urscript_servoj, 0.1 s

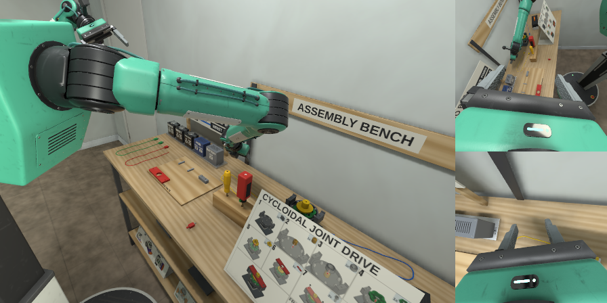R joints 61 64 -99 89 -152 42 86, 630 -519 128, 56 -24 -79, -40 -92 0, 59. L joints 68 24 -39 101 -70 88 -60, 525 5 602, -25 -78 -57, -77 51 -37, 110. Torso joints 893. Base. Camera -357 -576 721, 86 12 -50, 16 -99 4
servoj([1.0729, 1.1183, -1.7272, 1.5486, -2.6492, 0.7260, 1.5068]) # right
rq_move(118) # right
servoj([1.1841, 0.4241, -0.6859, 1.7624, -1.2264, 1.5363, -1.0424]) # left
rq_move(0) # left
set_torso([0.893])
set_base([0.000, 0.000, 0.0000])

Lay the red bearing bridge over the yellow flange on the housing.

servoj([1.0880, 1.0594, -1.7555, 1.5647, -2.6703, 0.6829, 1.4353]) # right
rq_move(109) # right
servoj([1.1857, 0.4235, -0.6855, 1.7624, -1.2257, 1.5366, -1.0410]) # left
set_base([0.000, 0.000, 0.0003])
